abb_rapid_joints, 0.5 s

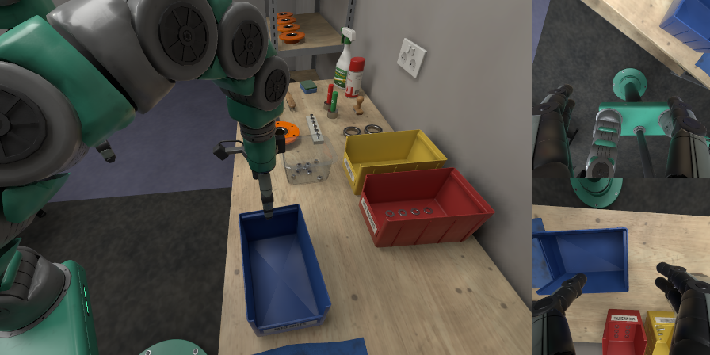R joints 17 10 -17 9 31 36 -51, 633 -71 1106, -2 1 -100, 46 89 0, 97, tips 0 -58 146, 12 56 147, -12 56 147. L joints -13 0 0 17 0 37 99, 417 130 1251, 0 0 -100, -6 -100 0, 126, tips 0 75 145, 12 -74 147, -12 -74 147. Camera 458 -369 1484, 38 61 -70, 81 -59 -8
T_ROB_R: MoveAbsJ [17.2,10.4,-17.3,8.9,30.8,35.5,-51.0], vmax, fine, tool0;
T_ROB_R: g_MoveTo 97.1;
T_ROB_R: Set_thumb [0.0,-57.8,145.7];
T_ROB_R: Set_index [11.5,56.4,146.5];
T_ROB_R: Set_middle [-11.5,56.4,146.9];
T_ROB_L: MoveAbsJ [-12.6,0.2,-0.1,16.8,0.3,37.5,99.4], vmax, fine, tool0;
T_ROB_L: g_MoveTo 126.1;
T_ROB_L: Set_thumb [0.0,75.2,145.4];
T_ROB_L: Set_index [11.5,-74.1,146.5];
T_ROB_L: Set_middle [-11.5,-74.1,146.5];

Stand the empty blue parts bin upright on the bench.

T_ROB_R: MoveAbsJ [16.5,7.8,-14.4,11.1,32.6,34.9,-56.6], vmax, fine, tool0;
T_ROB_R: g_MoveTo 108.1;
T_ROB_R: Set_thumb [0.0,-64.1,145.7];
T_ROB_R: Set_index [11.5,62.6,146.6];
T_ROB_R: Set_middle [-11.5,63.6,147.0];
